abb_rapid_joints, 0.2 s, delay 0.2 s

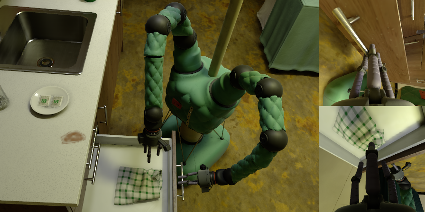R joints -25 32 40 83 -32 22 109, 503 96 656, 18 21 -96, -81 -52 -26, 59. L joints 54 44 46 82 82 58 -96, 432 250 515, 66 -67 -34, 24 -24 94, 19. Torso joints 25. Camera 983 509 1822, -48 -40 -78, -72 69 8
T_ROB_R: MoveAbsJ [-24.7,32.0,40.4,82.5,-32.2,21.7,109.3], vmax, fine, tool0;
T_ROB_R: g_MoveTo 58.7;
T_ROB_L: MoveAbsJ [54.2,43.9,45.6,81.5,82.4,57.7,-96.1], vmax, fine, tool0;
T_ROB_L: g_MoveTo 19.2;
Set_torso [25.4];

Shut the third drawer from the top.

T_ROB_R: MoveAbsJ [-21.3,18.2,37.7,100.1,-32.5,27.8,105.7], vmax, fine, tool0;
T_ROB_R: g_MoveTo 78.9;
T_ROB_L: MoveAbsJ [54.3,44.0,45.6,81.4,82.5,57.5,-96.1], vmax, fine, tool0;
T_ROB_L: g_MoveTo 0.0;
